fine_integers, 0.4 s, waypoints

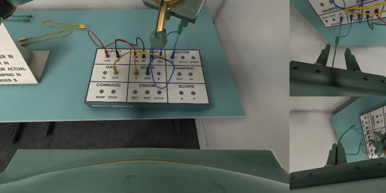R 526 -146 575, 53 -23 -82, -82 11 -56, 2. L 488 -81 288, 53 -32 -79, 51 86 0, 40. Base. Head 0 66. Camera 178 0 501, 40 0 -91, 0 -100 0
52644,-14568,57455,-17662,21260,-7811,203,48792,-8101,28833,6610,24035,-2288,3960,0,0,0,6,11536

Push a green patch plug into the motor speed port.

52638,-14562,57464,-17660,21259,-7812,36,49750,-9105,26280,6694,24061,-2285,3960,-27,-21,-5,6,11534
